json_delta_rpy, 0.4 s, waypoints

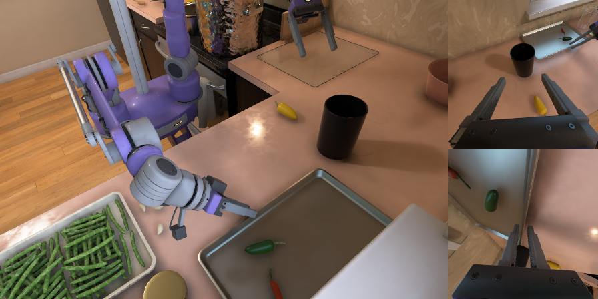R 687 -62 33, 25 65 -72, -94 -2 -34, 18. L 513 325 229, 72 -26 -64, -33 -94 0, 80. Camera 959 -267 570, -61 36 -70, 58 81 -8

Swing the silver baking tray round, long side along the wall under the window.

{"right": {"position": {"x": -49.1, "y": -6.3, "z": 55.6}, "rotation": {"roll": 0.1, "pitch": 0.3, "yaw": -0.2}, "grip": 0.72}, "left": {"position": {"x": -0.3, "y": 0.1, "z": 0.0}}}
